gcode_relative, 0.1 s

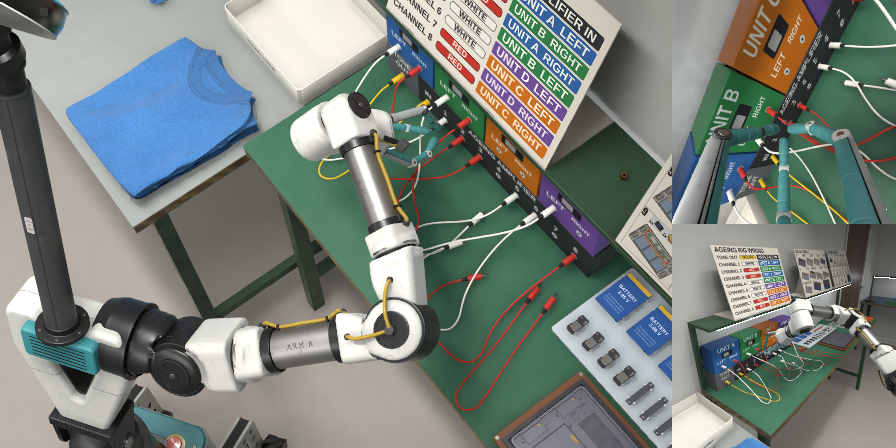R 665 -468 140, 57 -48 -67, -51 43 -74, 14, tips 0 -14 200, 11 6 200, -11 6 199. Base. Camera -341 -786 1829, 41 22 -89, 33 -94 -9

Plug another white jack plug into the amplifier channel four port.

G91 G1 X-18.4 Y-10.1 Z-5.6 A-0.1 B-0.1 C1.2 S14.2
